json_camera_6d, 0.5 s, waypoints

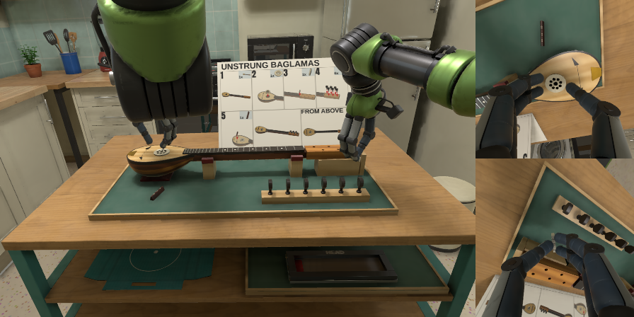R 273 -14 702, -6 93 37, -83 16 -54, 1, tips 0 -10 145, 12 8 147, -12 8 147. L -206 -48 767, 5 90 44, -92 -13 37, 34, tips 0 26 145, 12 -25 146, -12 -25 147. Base. Camera 1289, -5 -90 -44
{"right": {"position": [0.273, -0.014, 0.702], "rotation": [0.557, 0.343, -0.757, -0.828, 0.158, -0.538], "gripper": 0.001, "thumb": [0.000, -0.010, 0.145], "index": [0.012, 0.008, 0.147], "middle": [-0.012, 0.008, 0.147]}, "left": {"position": [-0.206, -0.048, 0.767], "rotation": [-0.392, 0.418, -0.819, -0.919, -0.134, 0.371], "gripper": 0.034, "thumb": [0.000, 0.026, 0.145], "index": [0.012, -0.025, 0.146], "middle": [-0.012, -0.025, 0.147]}, "base": [0.000, 0.000, 0.000]}

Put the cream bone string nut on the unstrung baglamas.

{"right": {"position": [0.211, -0.049, 0.741], "rotation": [0.176, 0.421, -0.890, -0.979, -0.018, -0.202], "gripper": 0.000, "thumb": [0.000, -0.005, 0.143], "index": [0.012, 0.003, 0.145], "middle": [-0.012, 0.003, 0.145]}, "left": {"position": [-0.206, -0.048, 0.767], "rotation": [-0.392, 0.418, -0.819, -0.919, -0.134, 0.371], "gripper": 0.034, "thumb": [0.000, 0.026, 0.145], "index": [0.012, -0.025, 0.146], "middle": [-0.012, -0.025, 0.147]}, "base": [0.000, 0.000, 0.000]}
